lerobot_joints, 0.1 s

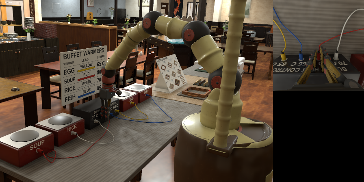R joints 10 42 29 67 1 40 -15, 717 -117 53, 4 1 -100, -7 100 0, 12. Torso joints 330. Base. Camera -246 1110 674, 51 -81 -28, -84 -54 4
{"j1.pos": 10.0, "j2.pos": 41.7, "j3.pos": 29.4, "j4.pos": 66.5, "j5.pos": 1.1, "j6.pos": 40.0, "j7.pos": -15.0, "grip.pos": 9, "t1.pos": 330.0, "forward.pos": 0.0, "left.pos": 0.0, "turn_left.pos": 0.0}

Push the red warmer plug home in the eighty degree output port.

{"j1.pos": 10.0, "j2.pos": 41.5, "j3.pos": 29.5, "j4.pos": 66.6, "j5.pos": 1.4, "j6.pos": 39.2, "j7.pos": -15.2, "grip.pos": 0, "t1.pos": 330.0, "forward.pos": 0.1, "left.pos": 0.2, "turn_left.pos": 0.0}
